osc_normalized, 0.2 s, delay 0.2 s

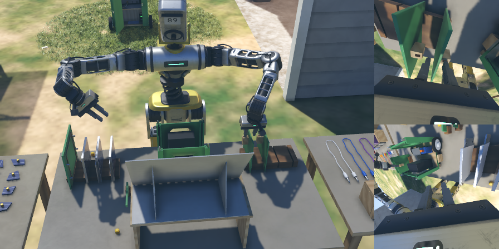R 439 -339 330, -5 64 -77, 7 -76 -64, 24. L 435 313 181, -34 1 -94, 0 -100 -1, 30. Base. Camera 1847 -116 1334, -79 8 -61, 10 100 0

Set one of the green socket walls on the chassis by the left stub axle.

[0.000, 0.000, 0.000, 0.000, 0.000, 0.000, 0.56, 0.000, 0.000, 0.000, 0.000, 0.000, 0.000, 0.99, 0.000, 0.000, 0.000]
